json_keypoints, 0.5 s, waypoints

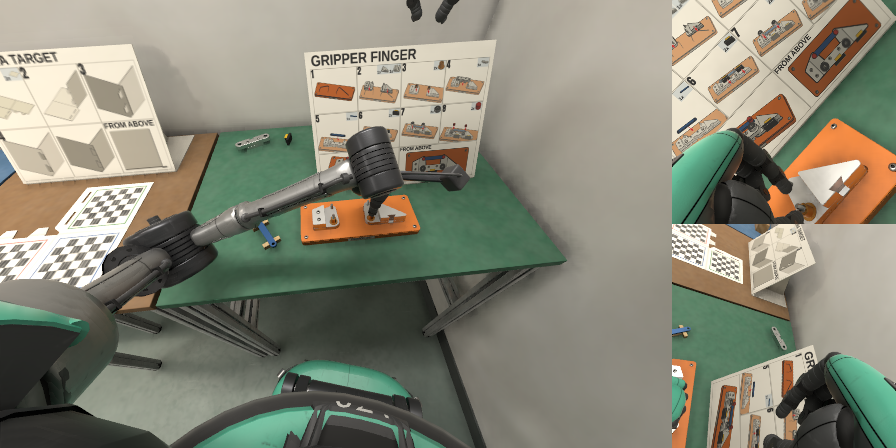R 568 -39 353, 0 0 -100, 26 97 0, 7, tips 16 31 125, 15 63 125, 6 43 74, -10 41 66, -21 39 59. L 464 0 66, 4 1 -100, -100 -2 -4, 7, tips 15 -31 124, 15 -64 125, 7 -43 74, -10 -42 64, -22 -40 58. Base. Camera 140 14 422, 59 12 -80, 17 -99 -2
{"right": {"points": [568.0, -38.9, 472.8, 564.5, -52.3, 352.8, 571.5, -25.7, 352.8], "thumb": [15.6, 30.8, 124.5], "index": [15.4, 63.3, 125.5], "middle": [6.5, 43.3, 74.0], "ring": [-10.1, 40.5, 66.0], "little": [-21.5, 38.8, 59.2]}, "left": {"points": [459.0, -1.9, 186.4, 449.8, -0.5, 66.0, 477.2, -0.1, 67.0], "thumb": [14.9, -30.9, 124.0], "index": [15.3, -63.6, 125.4], "middle": [6.7, -43.0, 73.6], "ring": [-9.9, -41.6, 64.2], "little": [-22.2, -40.3, 58.1]}, "base": [0.0, 0.0, 0.000]}

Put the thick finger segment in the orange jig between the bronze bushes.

{"right": {"points": [567.9, -38.9, 472.8, 564.4, -52.1, 352.8, 571.4, -25.8, 352.8], "thumb": [15.7, 30.7, 124.6], "index": [15.3, 63.1, 125.4], "middle": [6.4, 43.4, 74.1], "ring": [-10.2, 40.6, 65.4], "little": [-21.2, 38.8, 59.3]}, "left": {"points": [459.2, -1.9, 186.9, 449.9, -0.5, 66.5, 477.5, -0.1, 67.6], "thumb": [14.7, -30.7, 124.0], "index": [15.0, -63.2, 125.4], "middle": [6.6, -43.1, 73.0], "ring": [-9.9, -40.1, 65.6], "little": [-21.2, -39.3, 59.1]}}
